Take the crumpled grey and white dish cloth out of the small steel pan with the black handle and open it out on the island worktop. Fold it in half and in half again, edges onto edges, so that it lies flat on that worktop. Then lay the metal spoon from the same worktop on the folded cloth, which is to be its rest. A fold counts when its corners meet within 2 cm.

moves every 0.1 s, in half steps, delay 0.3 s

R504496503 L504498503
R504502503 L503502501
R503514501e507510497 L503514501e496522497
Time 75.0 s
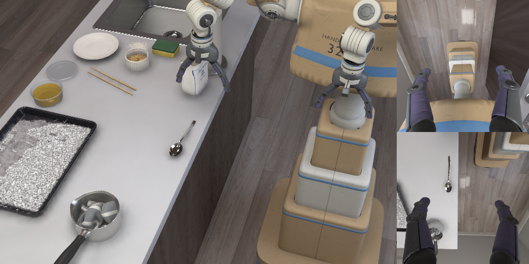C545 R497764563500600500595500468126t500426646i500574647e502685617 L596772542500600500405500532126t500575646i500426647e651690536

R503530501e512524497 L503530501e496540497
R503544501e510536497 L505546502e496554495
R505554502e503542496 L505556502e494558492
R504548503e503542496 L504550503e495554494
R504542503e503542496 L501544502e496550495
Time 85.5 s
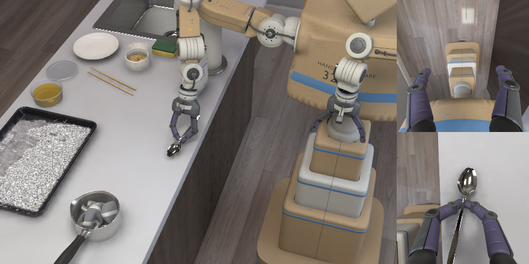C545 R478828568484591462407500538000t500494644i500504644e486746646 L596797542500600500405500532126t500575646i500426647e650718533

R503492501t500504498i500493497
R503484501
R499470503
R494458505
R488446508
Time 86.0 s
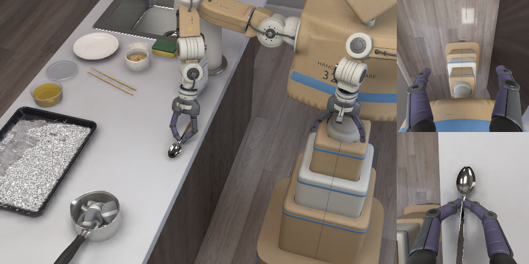C545 R478827568484591462407500538000t500494645i500504645e486745646 L596797542500600500405500532126t500575646i500426647e650718533

R482438509
R484448508
R489464505
R495480504
hold
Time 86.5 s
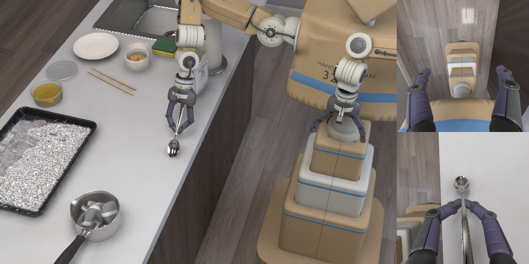C545 R474815570484591462407500538000t500493646i500504646e489738649 L596797542500600500405500532126t500575646i500426647e650718533

hold
hold
R503502505500496500500
R503510510500490500500
R504520518500482500500
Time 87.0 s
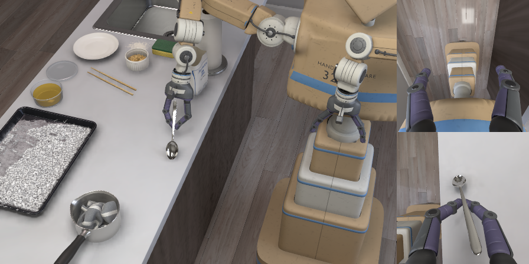C545 R473813570484591462407500538000t500492646i500505646e490737649 L596797542500600500405500532126t500575646i500426647e650718533

R505526524500478500500
R503532525500478500500
R503532521500480500500
R503530516
R504528513500494500500
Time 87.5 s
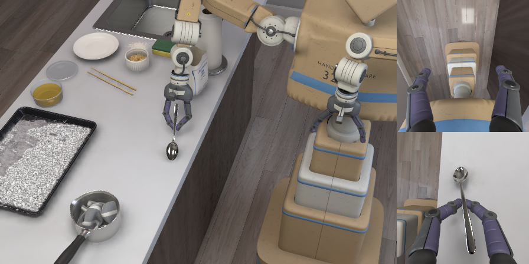C545 R474819574490591461403500524000t500493646i500505646e491737653 L596797542500600500405500532126t500575646i500426647e650718533

R505526511
R503524510
R501518506
R502510504
R504504503
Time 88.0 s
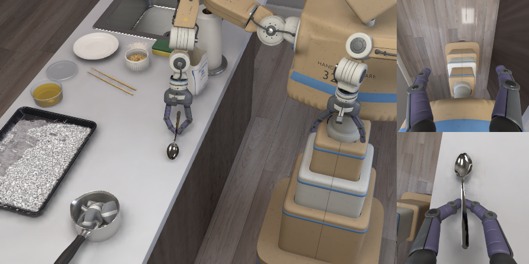C545 R474827577493591460402500518000t500493646i500505646e491738653 L596797542500600500405500532126t500575646i500426647e650718533

hold
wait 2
Rt500503499i500496498
Rt500496500i500504500
Rt500489500i500513500
Rt500487500i500515500
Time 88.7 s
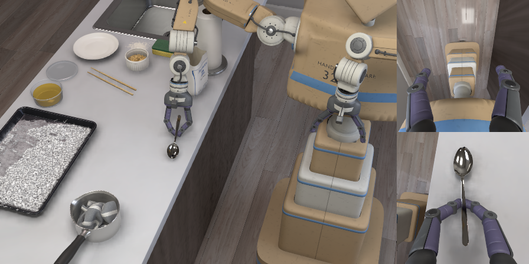C545 R474829577493591460402500518000t500493646i500505646e491739653 L596797542500600500405500532126t500575646i500426647e650718533

Ri500512501
hold
hold
hold
hold
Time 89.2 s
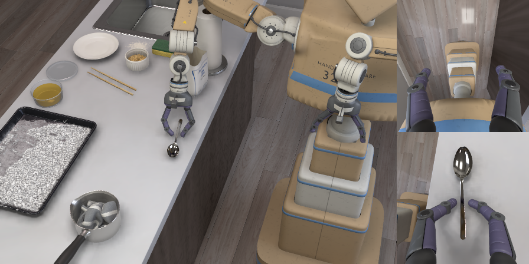C545 R474829577493591460402500518023t500480646i500519646e491739653 L596797542500600500405500532126t500575646i500426647e650718533

Ri500502500
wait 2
R503496496
R502494490500502500500i500500501
R501494479i500499500
R501492471500504500500i500499500
R502492468
R502490468498504501500
R501492475
